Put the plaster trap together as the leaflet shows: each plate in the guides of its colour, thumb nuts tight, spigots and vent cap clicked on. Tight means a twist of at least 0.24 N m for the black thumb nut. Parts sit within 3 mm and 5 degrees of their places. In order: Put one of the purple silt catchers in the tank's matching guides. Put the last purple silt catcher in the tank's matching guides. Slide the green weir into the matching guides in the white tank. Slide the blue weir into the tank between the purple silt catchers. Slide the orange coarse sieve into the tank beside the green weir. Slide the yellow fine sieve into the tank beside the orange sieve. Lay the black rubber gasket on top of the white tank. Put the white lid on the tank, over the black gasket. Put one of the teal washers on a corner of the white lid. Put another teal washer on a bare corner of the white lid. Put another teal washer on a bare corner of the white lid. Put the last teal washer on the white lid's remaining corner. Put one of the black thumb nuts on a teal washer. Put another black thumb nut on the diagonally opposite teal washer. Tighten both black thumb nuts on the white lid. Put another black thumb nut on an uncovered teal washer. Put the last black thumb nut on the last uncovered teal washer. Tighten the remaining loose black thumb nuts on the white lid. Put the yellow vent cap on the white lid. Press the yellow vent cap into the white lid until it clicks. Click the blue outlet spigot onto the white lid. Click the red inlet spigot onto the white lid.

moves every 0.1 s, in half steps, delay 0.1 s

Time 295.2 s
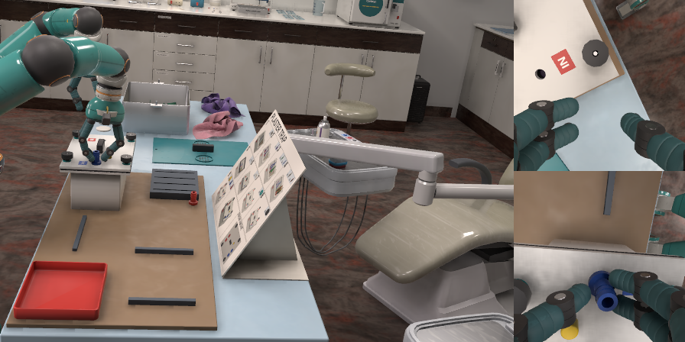C522 R416641612486599498405486473017t500483645i512517646m488517646e408570542 L397630666500600500409500541033t500526645i512475646m488476646e352589723

hold
R500498500m500501500 L504500498
R504480500t500499500 L521504489500498500500
R506462496 L543510478500494500500e541492482
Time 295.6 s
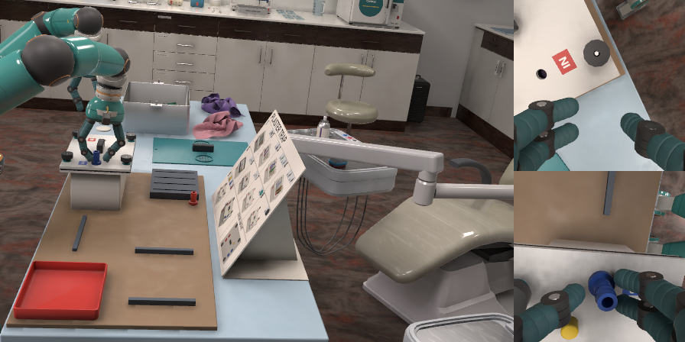C522 R416641612486599497405486473022t500480645i512520646m488519646e408570542 L397630665500600500409500541033t500526645i512475646m488476646e352589723

R507456474 L568516466500492500500
R507460446500500498500e485476449 L587518457500490500500t500499500
R509472418500500496500e482478421 L601522450500486500500i500501500
R508486400500500496500e483488403 L605522448500486500500
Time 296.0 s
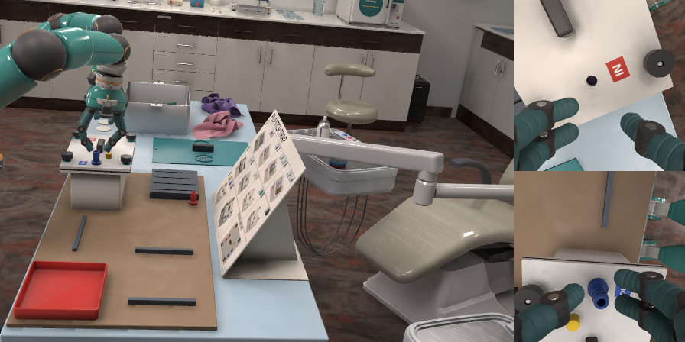C522 R418632604488599498405487473023t500479645i512520646m488520646e406566536 L413633658499600500406499535033t500526645i512475646m488476646e366588717

R506492396500500496500e482496401 L605524448500486498500
R503494404e477498409 L605522448500486498500
R502496424500500498500 L603524450500486498500m500501500
R503496446 L605522448500486498500m500499500
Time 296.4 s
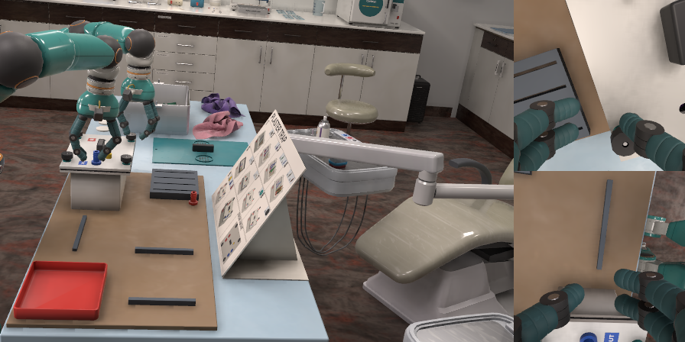C522 R419630583490600499404490473023t500479645i512520646m488520646e402565515 L436638646499600500403499525032t500525645i512476646m488476646e385589704

R502498472 L607524448500486498500t500496499i500502500m500502500
L607524448500486498500t500499500i500499500m500499500
R500500500 L603524450500486498500t500497500i500502500m500502500
L597528453500488498500t500501500i500500501m500501500
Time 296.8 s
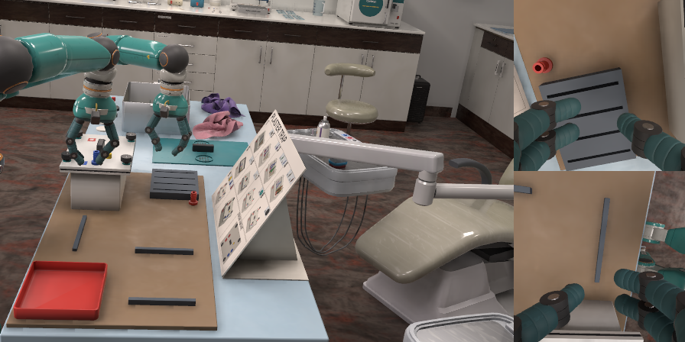C522 R419630578491600499404491473023t500479645i512520646m488520646e400565508 L458643635499600500401499514029t500523645i512477646m488476646e400593684

L580550460500490498500t500501500
L560572471500492498500
L535574484i500500499
L512562497i500500499
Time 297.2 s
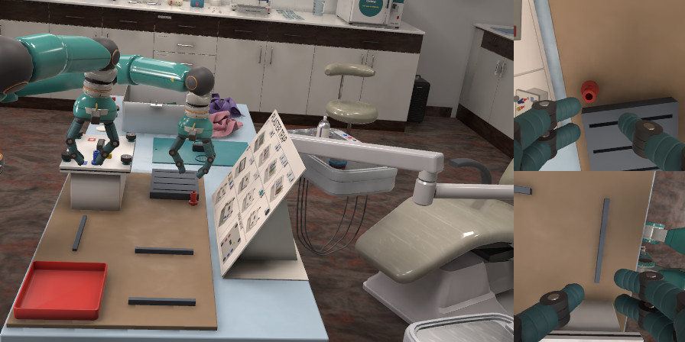C522 R419630578491600499404491473023t500479645i512520646m488520646e400565509 L474657627498600500400498508030t500524645i512477647m488477646e409603662

L502536500
hold
hold
hold
L502522500
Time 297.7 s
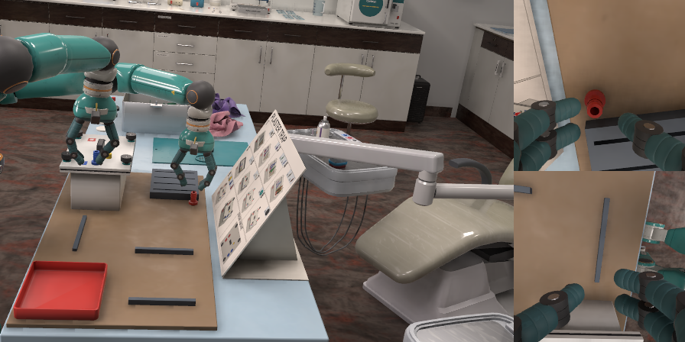C522 R419630578491600499404491473023t500479645i512520646m488520646e400565509 L474661627499600500400499508030t500524645i512477646m488477646e409605663

L502542502500500498500
L500550500
L500540500t500497500i500503500m500503500
L500526500t500489500i500511500m500511500
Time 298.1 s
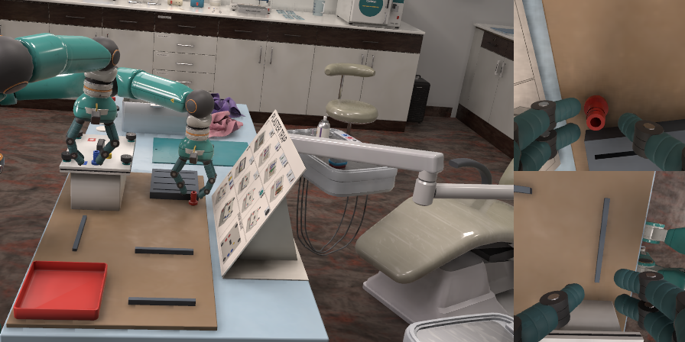C522 R419630578491600499404491473023t500479645i512520646m488520646e400565509 L475668627500600500400500508030t500524645i512477646m488477646e409609664

Lt500489500i500511500
Lt500498500i500501500m500501500
Lt500495498i500504499m500504499
Lt500499500i500501500m500501500
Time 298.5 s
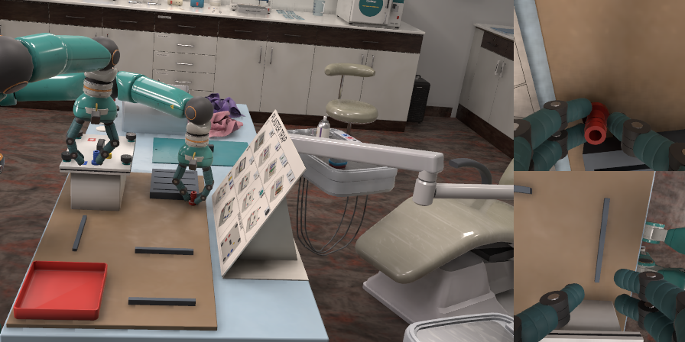C522 R419630578491600499404491473023t500479645i512520646m488520646e400565509 L474672627500600500400500508014t500516645i512485646m488485646e409611664

Lt500494499i500505499m500505499
Lt500493498i500506498m500506498
Lt500491496i500507497m500507497
Li500506498
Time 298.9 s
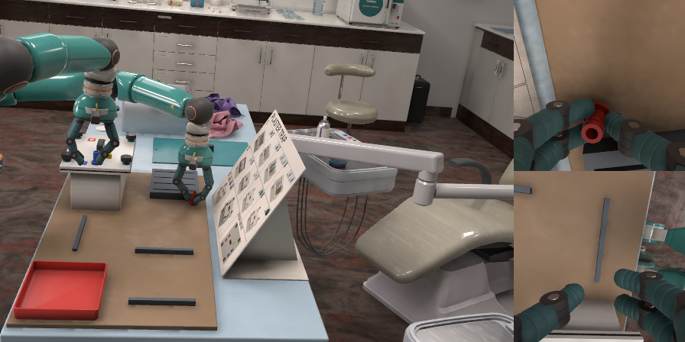C522 R419630578491600499404491473023t500479645i512520646m488520646e400565509 L474672627500600500400500508005t500510644i512489645m488488645e409610664

L500496500t500493497m500507498
L500474500i500505499
L494448502t500494498
L469428512e486448537
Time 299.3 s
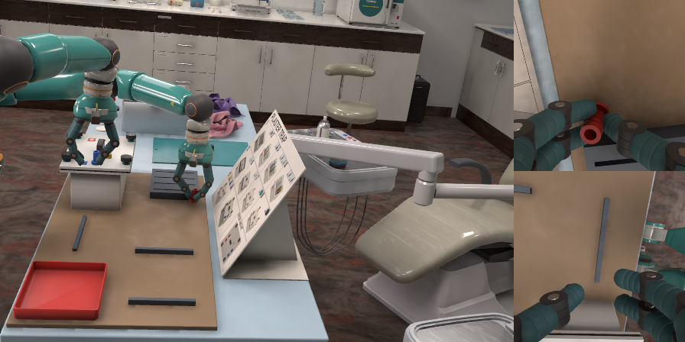C522 R419630578491600499404491473023t500479645i512520646m488520646e400565509 L474666627500600500400500508004t500510644i512490646m488489646e409608665

L440424527t500493497i500505498e472442575
L418428541
L403438549
L397442548
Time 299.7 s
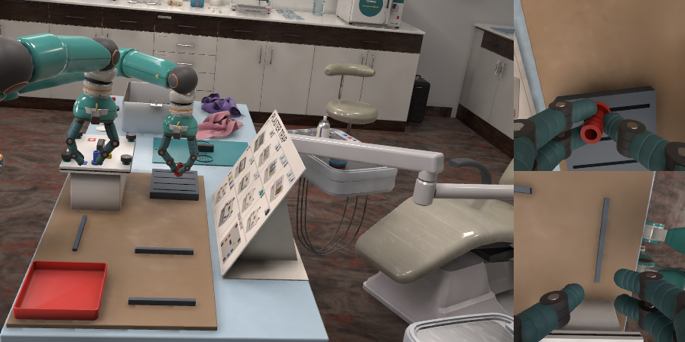C522 R419630578491600499404491473023t500479645i512520646m488520646e400566509 L458651635501600500400501508003t500510644i512490645m488489646e401596684

L393442548
L395442548
L395442548
L395442548e426470564
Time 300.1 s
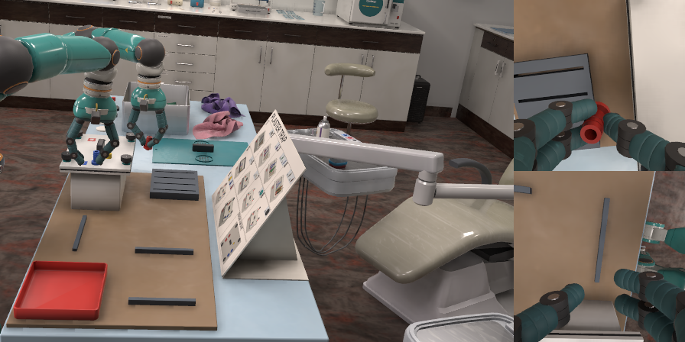C522 R419630578491600499404491473023t500479645i512520646m488520646e400566509 L436638645501600499400501508003t500510644i512490645m488489646e387590702

L397446548e423472558
L399462548e421482556
L407484543
L442516527
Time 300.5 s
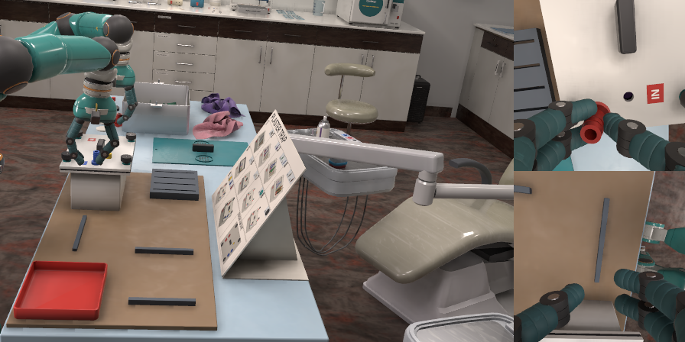C522 R419630578491600499404491473023t500479645i512520646m488520646e400566509 L417630654501600500400501508003t500510644i512490645m488489646e374586712

L477542511
L496536502
hold
hold
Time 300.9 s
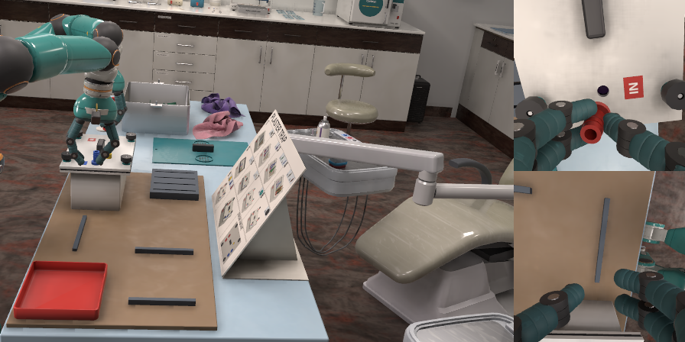C522 R419630578491600499404491473023t500479645i512520646m488520646e400565509 L412636657500600500400500508003t500510644i512490645m488489646e367588717

hold
L496508496500500494500
L493516490501500486500
L489520487501498482500
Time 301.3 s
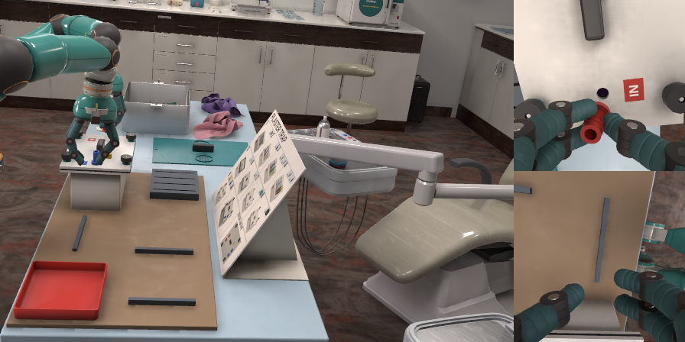C522 R419630578491600499404491473023t500479645i512520646m488520646e400565509 L411637656503600500400503508003t500510644i512490645m488489646e367588717

L489518489499498482500
L492516492499500488500
L496516496
L498516498
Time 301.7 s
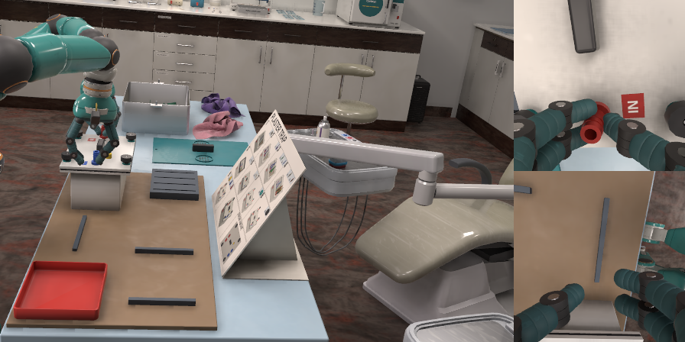C522 R419630578491600499404491473023t500479645i512520646m488520646e400565509 L409642654514599499401514507003t500510644i512490645m488489646e364589719

L500516500
L500516500
L500516502500500500500
L500516502
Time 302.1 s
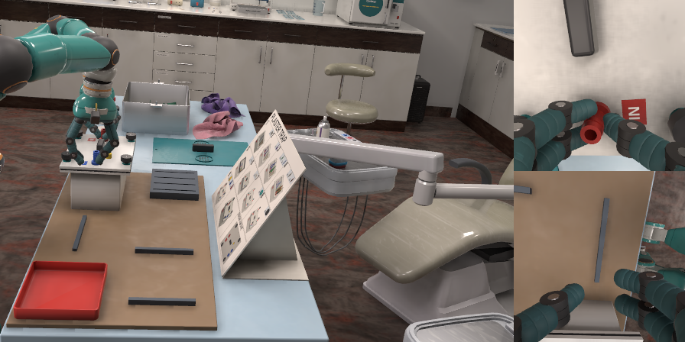C522 R419630578491600499404491473023t500479645i512520646m488520646e400565509 L409643654515599499401515507003t500510644i512490645m488489645e364590719

hold
L500510502
L500506502
L500500502
L500494502
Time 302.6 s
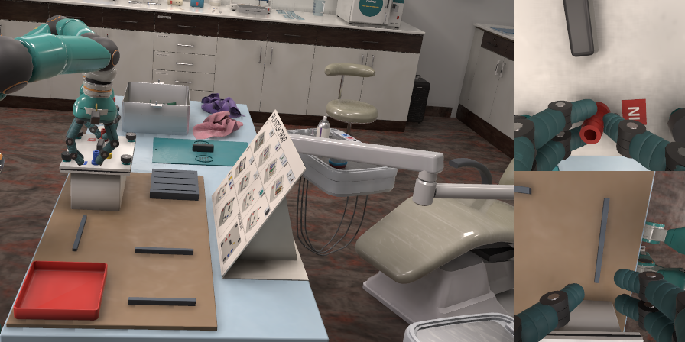C522 R419630578491600499404491473023t500479645i512520646m488520646e400565509 L409643654515599499401515507003t500510643i512490645m488489645e364590719

hold
Li500507498
hold
hold
Lt500496499i500503499m500503499
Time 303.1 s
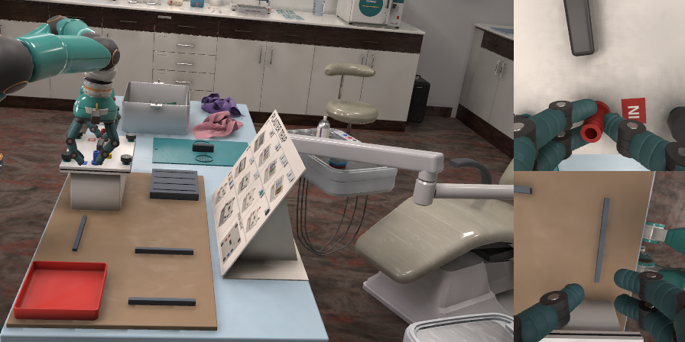C522 R419630578491600499404491473023t500479645i512520646m488520646e400565509 L409643654514599499401514507004t500511644i512490646m488489646e364590719

Lt500499500i500499500m500499500
Lt500501500i500498500m500498500
Lt500503500i500497500m500497500
Lt500504500i500496500m500496500
Lt500506500i500494500m500494500
Lt500506501i500493500
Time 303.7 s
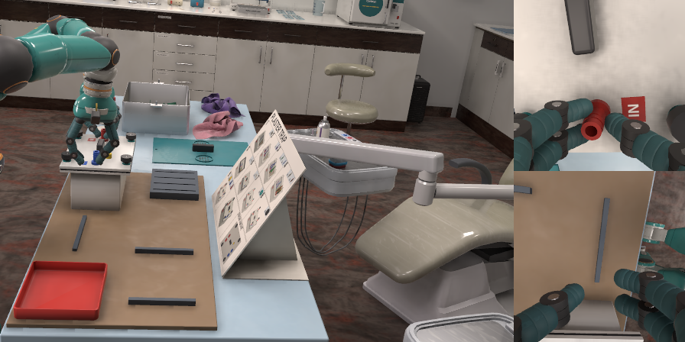C522 R419630578491600499404491473023t500479645i512520646m488520646e400565509 L409642654514599499401514507013t500515644i512485646m488485646e364590719

Lt500505501i500495500m500496500
Lt500504501
hold
L498488502
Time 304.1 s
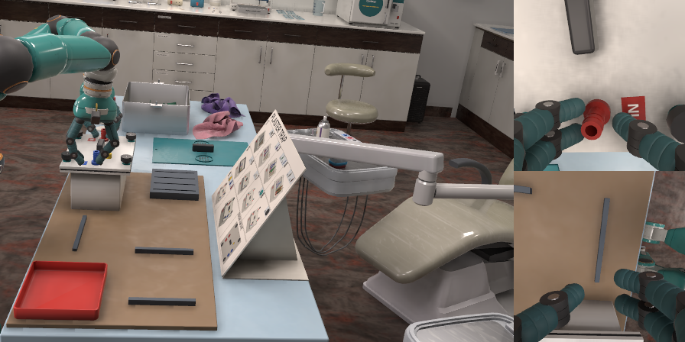C522 R419630578491600499404491473023t500479645i512520646m488520646e400565509 L409642654514599499401514507022t500520645i512480646m488481646e364590719

L494464506
L493444524500500504500t500508500i500493500m500492500e476482505
L491432556499500510500
L490426580499500514500t500508500i500492500m500492500
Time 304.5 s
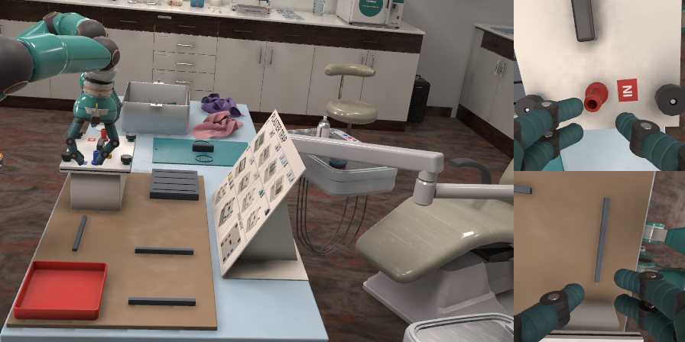C522 R419630578491600499404491473023t500479645i512520646m488520646e400565509 L408632660511599499401511507033t500526646i512476646m488476646e359587720

L491426588501500516500t500512500i500487500m500487500
L492434578501502514500t500507500i500493500m500493500
L493448560501502510500t500509500i500491500m500491500
L496468538502500506500
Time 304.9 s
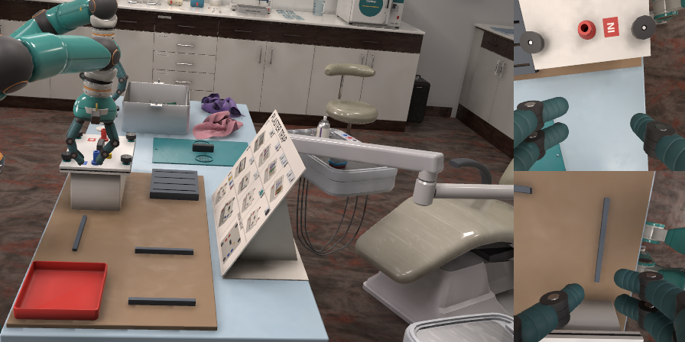C522 R419630578491600499404491473023t500479645i512520646m488520646e400565509 L406618676502600499400502508052t500535646i512466646m488466646e353587723

L499486516
hold
hold
hold
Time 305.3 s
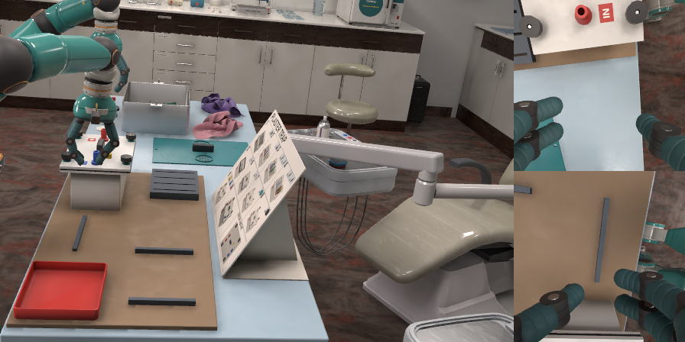C522 R419630578491600499404491473023t500479645i512520646m488520646e400565509 L406616678500600500400500508059t500539646i512463646m488463646e353587723

hold
hold
hold
hold
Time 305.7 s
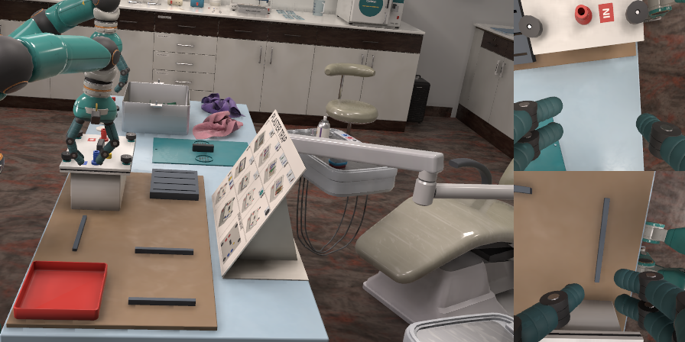C522 R419630578491600499404491473023t500479645i512520646m488520646e400565509 L406616678500600500400500507059t500539646i512463646m488463646e353587723

hold
hold
hold
hold
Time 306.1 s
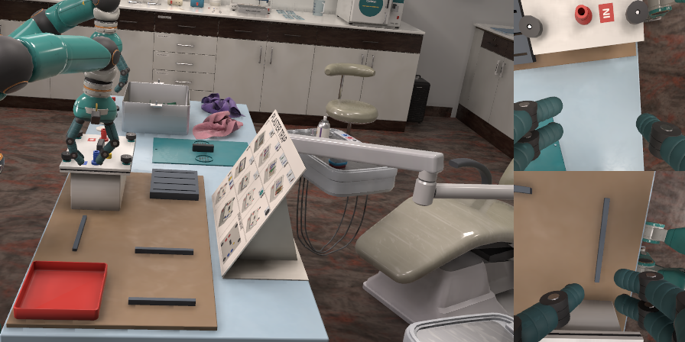C522 R419630578491600499404491473023t500479645i512520646m488520646e400565509 L406616678500600500400500507059t500539646i512463646m488463646e353587723

done
